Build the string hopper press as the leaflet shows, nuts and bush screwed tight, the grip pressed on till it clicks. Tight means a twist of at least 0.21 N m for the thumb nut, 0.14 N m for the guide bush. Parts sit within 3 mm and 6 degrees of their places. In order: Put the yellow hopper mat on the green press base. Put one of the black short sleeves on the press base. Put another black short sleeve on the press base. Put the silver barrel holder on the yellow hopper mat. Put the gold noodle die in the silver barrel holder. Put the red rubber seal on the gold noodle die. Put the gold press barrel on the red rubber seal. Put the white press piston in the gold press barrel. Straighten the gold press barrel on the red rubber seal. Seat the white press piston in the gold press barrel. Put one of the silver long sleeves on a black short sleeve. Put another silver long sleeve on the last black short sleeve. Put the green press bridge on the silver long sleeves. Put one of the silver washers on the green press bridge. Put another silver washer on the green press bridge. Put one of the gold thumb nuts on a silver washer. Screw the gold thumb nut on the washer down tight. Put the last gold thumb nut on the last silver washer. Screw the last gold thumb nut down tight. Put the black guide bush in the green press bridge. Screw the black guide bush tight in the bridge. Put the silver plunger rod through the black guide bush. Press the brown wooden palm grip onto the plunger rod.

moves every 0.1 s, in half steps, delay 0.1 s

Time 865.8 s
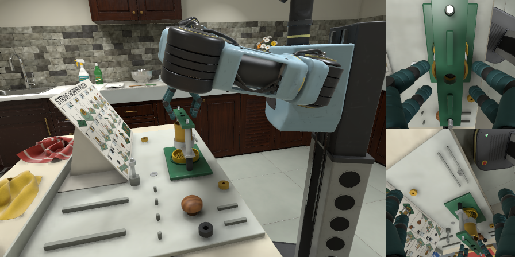C520 R493531493493597478595500468112t518434631i519566631m481566631r481434631e554511548 L490546421501600500598499521050t518534631i519467631m481467631r481533631e502504346

L497432497498488501500
L494450493499476498500
L489474489499466498500
L487490483499460498500t500502499i500497500m500497500r500503500
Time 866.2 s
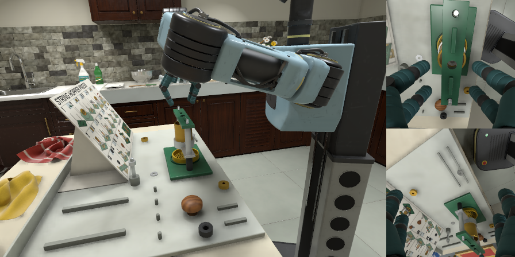C520 R493531493493597478595500468112t518434631i519566631m481566631r481434631e554511548 L489536421502600499596499529050t518534631i519467631m481467631r481533631e502499347

L484498482498458499500t500502499
L486502481498458499500t500505500i500494500m500495500r500506500
L485502483498458499500r500504500
L485502483499458498500t500505500i500494500m500494500r500506500
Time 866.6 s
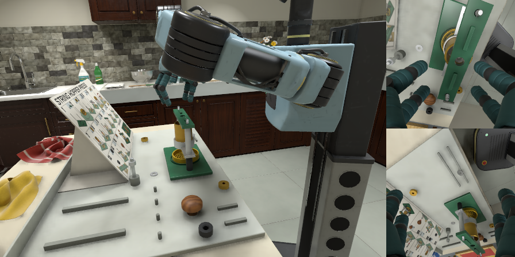C520 R493531493493597478595500468112t518434631i519566631m481566631r481434631e554511548 L486535417503600499584498554059t518538631i519463631m481463631r481537631e503499346

L484502482499458498500t500504500e506494490
L486502481499460498500t500505500i500495500m500494500r500506500
L486502481498460499500t500505500i500495500m500495500r500505500
L486500481498460499500t500505500i500495500m500495500r500505500
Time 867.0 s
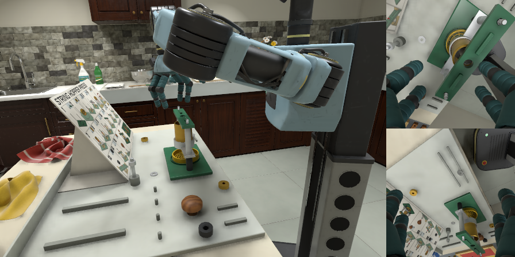C520 R493531493493597478595500468112t518434631i519566631m481566631r481434631e554511548 L483536415505600499571497570068t518542631i519458631m481458631r481542631e504498344

L486502481498458499500t500505500i500495500m500495500r500505500
L486502481498458499500t500505500i500495500m500495500r500505500
L486502481499458498500t500505500i500495500m500495500r500505500
L485500483499458498500t500504500i500495500m500495500r500505500
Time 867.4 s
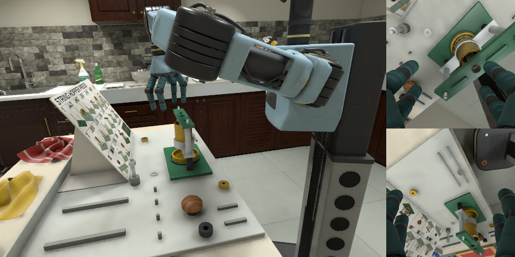C520 R493531493493597478595500468112t518434631i519566631m481566631r481434631e554511548 L481536411506600499549497587081t518549631i519452631m481452631r481548631e505498342

L485500483499458498500t500505500i500494500m500494500r500506500
L484500482498460499500t500505500i500494500m500494500r500505500
L486502481498460499500t500505500i500494500m500494500r500506500
L486502481498458499500t500505500i500495500m500495500r500505500
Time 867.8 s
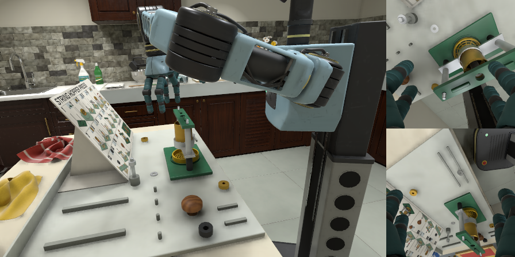C520 R493531493493597478595500468112t518434631i519566631m481566631r481434631e554511548 L478536409508600500529498596092t518554631i519446631m481446631r481554631e505499341

L487502483499458498500t500505500i500495500m500495500r500506500
L485502483499458498500t500505500i500495500m500495500r500506500
L485502483498460499500t500505500i500495500m500495500r500505500
L484500482498460499500t500505500i500494500m500494500r500505500e505494495
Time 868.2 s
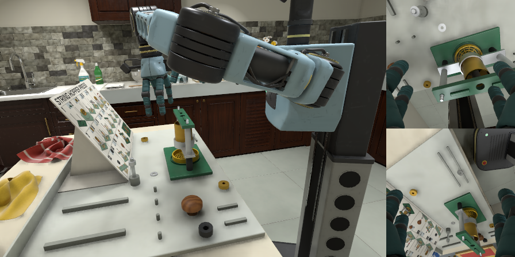C520 R493531493493597478595500468112t518434631i519566631m481566631r481434631e554511548 L475537406509600502505498600105t518561631i519440631m481440631r481561631e506499340

L487500483498464499500r500504500
L490500486500468500500t500503500i500496500m500496500r500503500
L493500490500474500500i500498500m500498500r500502500
L494500493500482500500
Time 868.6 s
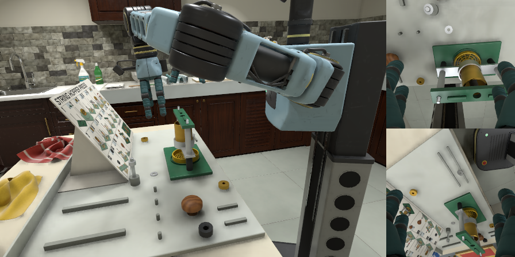C520 R493531493493597478595500468112t518434631i519566631m481566631r481434631e554510548 L473537403509600503484499599112t518566631i519434631m481434631r481565631e507498338

hold
L499500498500496500500
hold
hold
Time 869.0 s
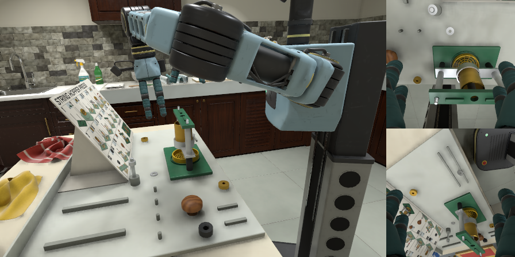C520 R493531493493597478595500468112t518434631i519566631m481566631r481434631e554510548 L472537403509600503478499598112t518567631i519434631m481434631r481566631e507498338

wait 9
L503516497t500495500i500506500m500506500r500495500
L503536497t500489500i500512500m500512500r500489500
L501564498t500488500i500512500m500512500r500488500
L499584498t500489500i500512500m500512500r500488500
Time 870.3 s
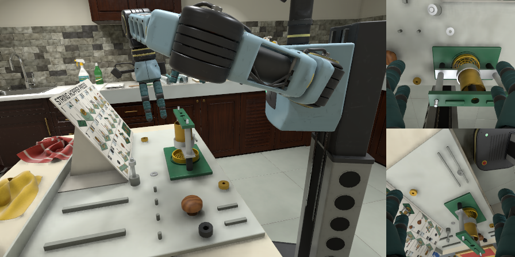C520 R493531493493597478595500468112t518434631i519566631m481566631r481434631e554510548 L472540403509600503478499598106t518561631i519439631m481439631r481562631e507499337

L499598496t500488500i500512500m500512500r500489500
L499602496t500488496i500512496m500512496r500488497
L499602496t500489490i500512490m500512490r500488491
L499604498t500483483i500516484m500516484r500486486e496532499
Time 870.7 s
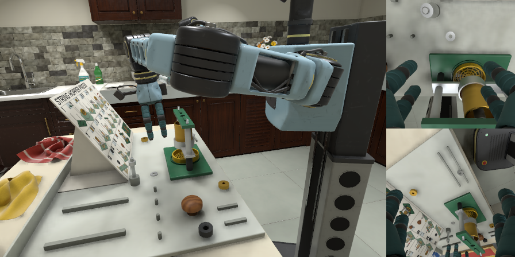C520 R493531493493597478595500468112t518434631i519566631m481566631r481434631e554510548 L472555402509600503478499598076t518546631i519454631m481454631r481547631e506505336

L499604498t500486484i500515484m500515484r500485483
L500602500t499489488i500512487m500512487r500487486
L499592498t499497495i500508491m500508491r500491490
L499580498t500497497i500503496m500503496r500497496
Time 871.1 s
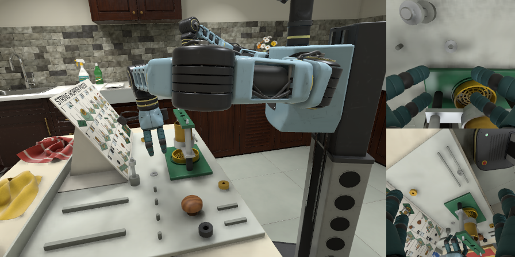C520 R493531493493597478595500468112t518434631i519566631m481566631r481434631e554511548 L471575402510599503478499598038t518527611i519472613m481472613r481528613e505513336

L499562498i500502498m500502498r500498498
L501544498t500497499i500503499m500503499r500497499
L502524499t501500500i500501500m500501500r500499500
Lr500499500
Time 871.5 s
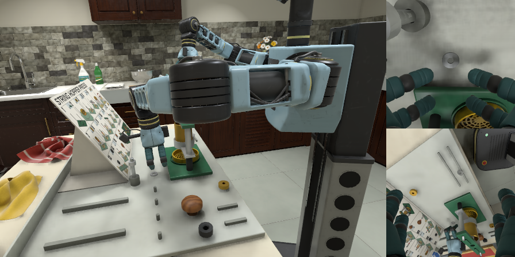C520 R493531493493597478595500468112t518434631i519566631m481566631r481434631e554511548 L471585402510599503478499598033t518525609i519475610m481475610r481525610e505516336

Lt500501500i500499500m500499500
L502500499
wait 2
L502500499
L502504499
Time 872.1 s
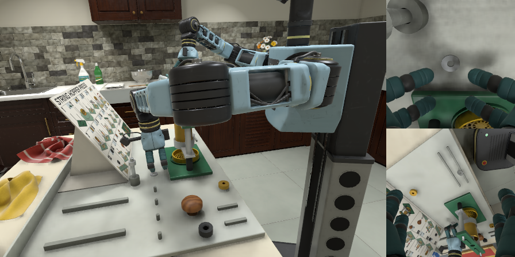C520 R493531493493597478595500468112t518434631i519566631m481566631r481434631e554511548 L471586402509600503478499598034t518525610i519475610m481475610r481525610e505517336

L502508499
L502512499
L504514499
L504514499
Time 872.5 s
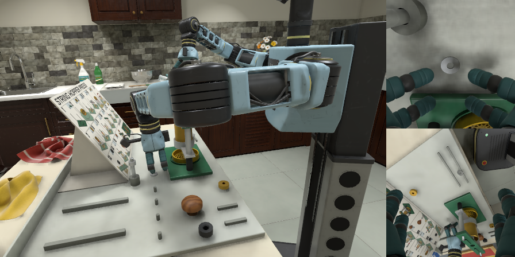C520 R493531493493597478595500468112t518434631i519566631m481566631r481434631e554511548 L471588402509600503478499598034t518525610i519475610m481475610r481525610e504517337

L504514499
L502512501
L502510501
L502506499
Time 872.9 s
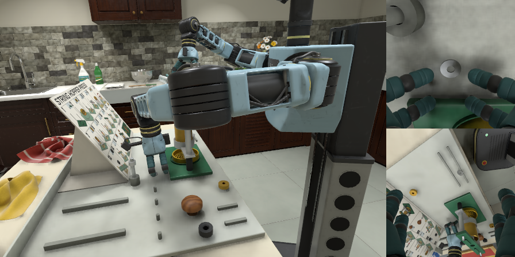C520 R493531493493597478595500468112t518434631i519566631m481566631r481434631e554511548 L471590402509600503478499598034t518525610i519475610m481475610r481525610e504518337

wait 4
L502500499
hold
L502502499
L502502499
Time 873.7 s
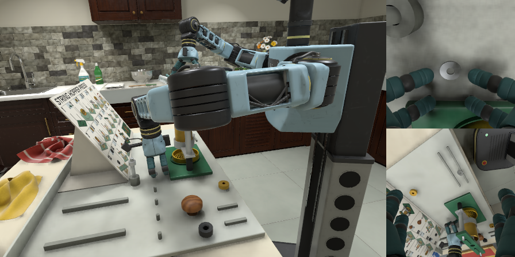C520 R493531493493597478595500468112t518434631i519566631m481566631r481434631e554511548 L471591402509600503478499598034t518525610i519475610m481475610r481525610e504519337

L502502499
L502502499
L502502499
L502502499
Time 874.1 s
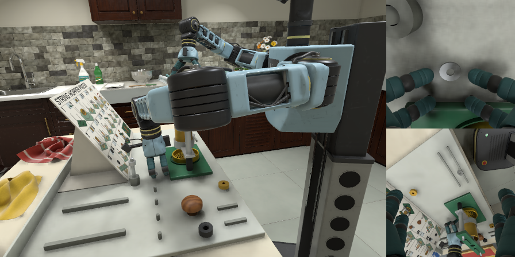C520 R493531493493597478595500468112t518434631i519566631m481566631r481434631e554511548 L471592402509600503478499598034t518525610i519475610m481475610r481525610e504519337

L502502499
hold
L502502499r500500499
hold
Lt500499500
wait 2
Lt500495500i500505500m500504500r500495500
hold
Lt500495500m500504500r500495500
